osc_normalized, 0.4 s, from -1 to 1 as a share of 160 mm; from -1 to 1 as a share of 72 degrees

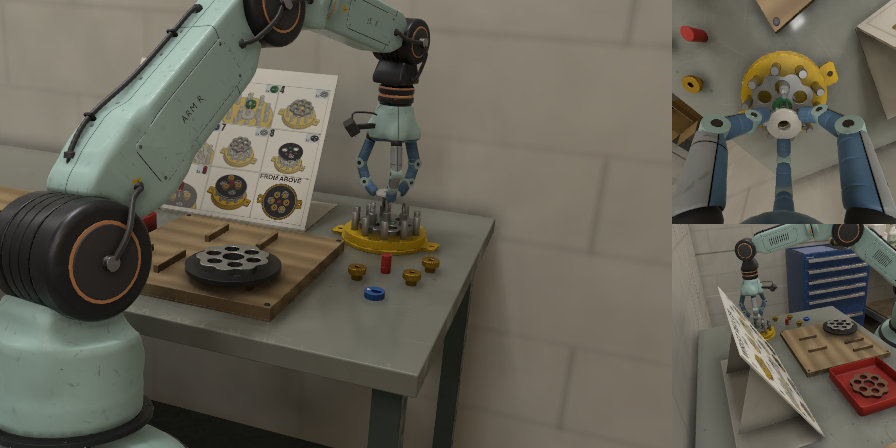R 481 -363 94, 0 0 -100, 100 8 0, 38, tips 0 -26 146, 23 13 146, -24 14 146. Base. Camera -703 -244 409, 95 -3 -31, -1 -100 6

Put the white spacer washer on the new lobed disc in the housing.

[0.001, 0.000, -0.040, 0.000, 0.000, 0.000, 0.68, 0.000, 0.000, 0.000, 0.000, 0.000, 0.000, 0.000, 0.000, 0.000, 0.000, 0.000, 0.000]
